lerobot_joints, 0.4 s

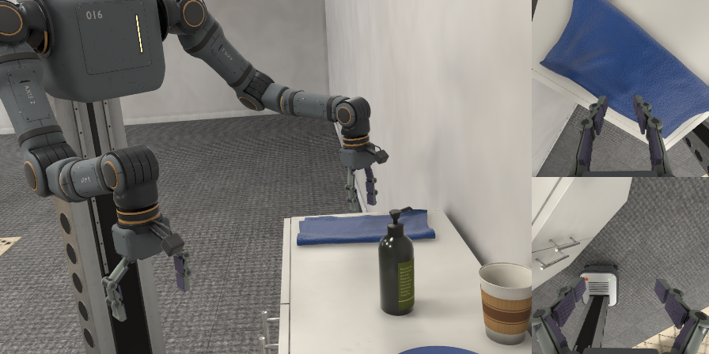R joints 22 0 83 0 -105 0, 531 -216 115, 0 0 -100, 0 -100 0, 106. L joints -2 42 89 40 -84 -10, 430 449 66, 6 4 -100, -17 -98 -5, 44. Torso joints 831. Camera 1273 -592 565, -72 62 -30, 67 74 -8
{"right_j1.pos": 22.3, "right_j2.pos": 0.0, "right_j3.pos": 82.8, "right_j4.pos": -0.1, "right_j5.pos": -105.1, "right_j6.pos": 0.0, "right_grip.pos": 100, "left_j1.pos": -1.8, "left_j2.pos": 42.0, "left_j3.pos": 88.9, "left_j4.pos": 39.9, "left_j5.pos": -83.9, "left_j6.pos": -10.3, "left_grip.pos": 42, "t1.pos": 831.0}

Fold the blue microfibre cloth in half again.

{"right_j1.pos": 22.3, "right_j2.pos": -0.1, "right_j3.pos": 82.8, "right_j4.pos": -0.1, "right_j5.pos": -105.0, "right_j6.pos": 0.0, "right_grip.pos": 100, "left_j1.pos": -11.6, "left_j2.pos": 39.2, "left_j3.pos": 103.3, "left_j4.pos": 37.3, "left_j5.pos": -87.3, "left_j6.pos": -20.6, "left_grip.pos": 45, "t1.pos": 831.0}
